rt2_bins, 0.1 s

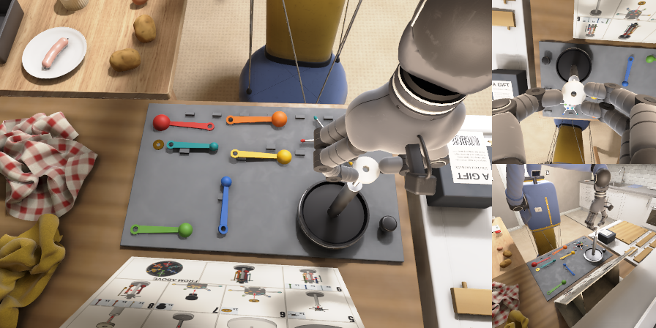R 840 154 1116, 1 0 -100, 14 -99 0, 27, tips 0 -27 159, 15 23 161, -15 21 160. Base. Camera 1040 48 1555, -37 -12 -92, -21 98 -5

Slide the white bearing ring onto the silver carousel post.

0 128 128 126 128 128 128 235 128 128 128 128 128 128 128 128 128 128 128 128
